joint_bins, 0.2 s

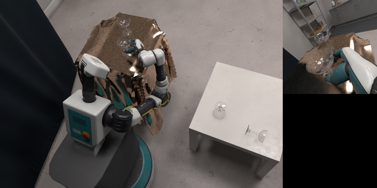R joints 80 13 117 -117 103 -113, 535 -10 907, -8 87 -49, 100 8 -3, 31, tips 15 24 124, 24 70 126, 6 70 125, -10 40 64, -21 39 58. Torso joints 30. Camera -234 -697 2112, 38 34 -86, 43 -89 -16

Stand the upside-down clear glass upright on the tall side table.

129 138 125 137 123 128 125 128 121 128 128 135 128 128 135 128 128 128 129 128 128 128 128
